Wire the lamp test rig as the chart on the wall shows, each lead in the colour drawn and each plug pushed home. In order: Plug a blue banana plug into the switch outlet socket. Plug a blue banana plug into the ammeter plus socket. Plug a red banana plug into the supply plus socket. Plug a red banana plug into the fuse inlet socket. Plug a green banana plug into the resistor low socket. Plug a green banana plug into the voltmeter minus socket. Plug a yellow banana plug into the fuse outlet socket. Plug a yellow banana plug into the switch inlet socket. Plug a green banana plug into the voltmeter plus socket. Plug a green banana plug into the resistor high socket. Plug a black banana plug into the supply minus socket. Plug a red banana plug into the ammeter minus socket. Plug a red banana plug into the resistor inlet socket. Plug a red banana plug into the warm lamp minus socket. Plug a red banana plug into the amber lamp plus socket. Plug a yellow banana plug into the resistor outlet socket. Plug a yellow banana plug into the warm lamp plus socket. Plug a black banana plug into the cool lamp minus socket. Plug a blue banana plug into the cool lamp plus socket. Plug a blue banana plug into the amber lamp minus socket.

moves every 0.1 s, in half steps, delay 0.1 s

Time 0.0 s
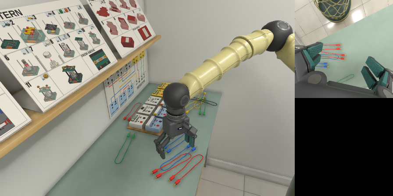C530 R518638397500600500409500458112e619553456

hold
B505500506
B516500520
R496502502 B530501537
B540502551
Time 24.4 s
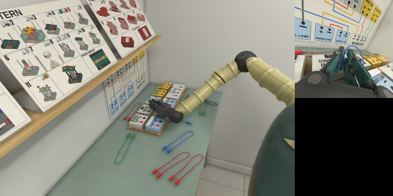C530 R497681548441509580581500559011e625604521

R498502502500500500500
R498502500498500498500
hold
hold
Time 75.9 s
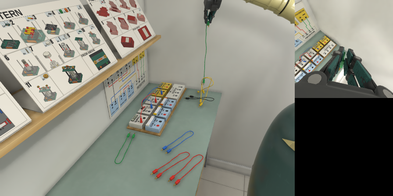C530 R584555574500583556600500501011e687553502

R483500437
R487500453
R491500469
R496500484
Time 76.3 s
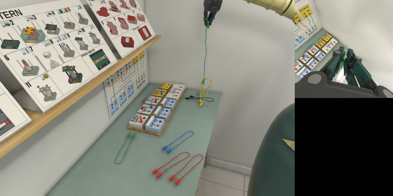C530 R581555562500583555600500501011e689552500

hold
hold
hold
R498498498
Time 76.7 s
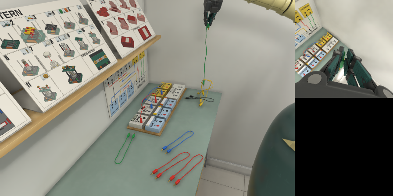C530 R581555561500584555600500501011e689552500

hold
hold
hold
hold
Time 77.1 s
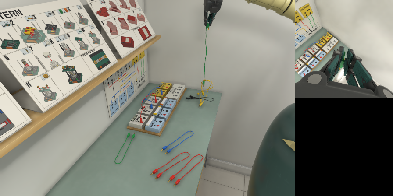C530 R580555561500584555600500501011e689551500

hold
hold
hold
hold
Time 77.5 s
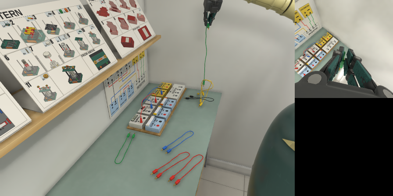C530 R580555561500584555600500501011e689551500

hold
hold
R495514490e503512506
R492530483
